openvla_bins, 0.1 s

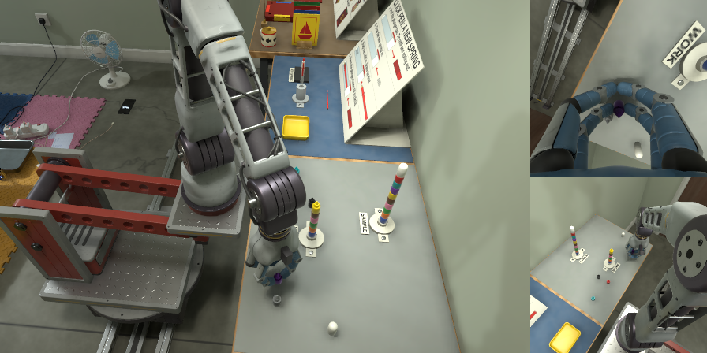R 17 197 813, 0 68 74, 87 -36 34, 0, tips 18 -9 144, 18 6 142, -18 15 145, -18 -14 146. Camera 771, 0 -68 -74

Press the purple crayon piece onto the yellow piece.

134 113 124 128 128 128 0 128 128 128 128 128 128 128 128 128 128 128 128
